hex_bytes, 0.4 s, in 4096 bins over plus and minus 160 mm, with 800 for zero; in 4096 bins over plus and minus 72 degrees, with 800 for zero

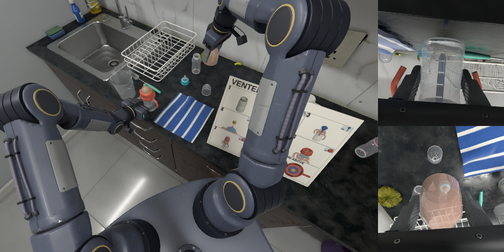R 88 472 614, -17 97 16, -67 0 -74, 60. L -185 666 537, 49 37 79, -85 0 53, 56. Base. Head -23 59. Camera 716, 0 86 51, 100 0 0

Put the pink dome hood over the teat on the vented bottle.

4E5D0794A7EB7F879978680080080080080080094C800800800800800
